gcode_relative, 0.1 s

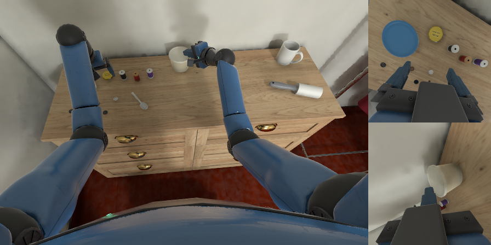R 775 -81 121, 73 54 -43, -35 -26 -90, 0. L 674 293 114, 23 3 -97, 25 -97 3, 94. Camera 96 -6 700, 49 -4 -87, -9 -100 0

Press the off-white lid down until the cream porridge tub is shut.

T1 G91 G1 X5.3 Y4.3 Z-1.0 A-2.3 B3.4 C0.0 S0.0
